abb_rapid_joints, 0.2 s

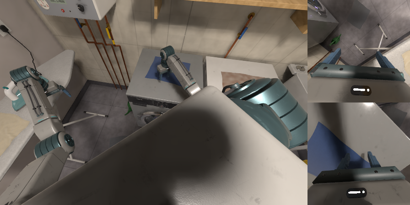R joints 18 27 89 27 -106 4, 554 -437 82, 0 1 -100, 9 100 1, 55. L joints 44 0 63 0 -107 0, 725 239 148, 0 0 -100, 0 100 0, 110. Torso joints 901. Camera 110 -38 744, 40 -27 -87, -56 -83 0
T_ROB_R: MoveAbsJ [17.8,26.7,88.5,26.8,-106.5,4.5], vmax, fine, tool0;
T_ROB_R: g_MoveTo 55.0;
T_ROB_L: MoveAbsJ [44.3,0.0,62.8,-0.1,-107.0,0.0], vmax, fine, tool0;
T_ROB_L: g_MoveTo 110.0;
Set_torso [900.8];

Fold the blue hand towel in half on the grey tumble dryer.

T_ROB_R: MoveAbsJ [26.3,18.5,79.0,17.3,-105.4,2.5], vmax, fine, tool0;
T_ROB_R: g_MoveTo 48.0;
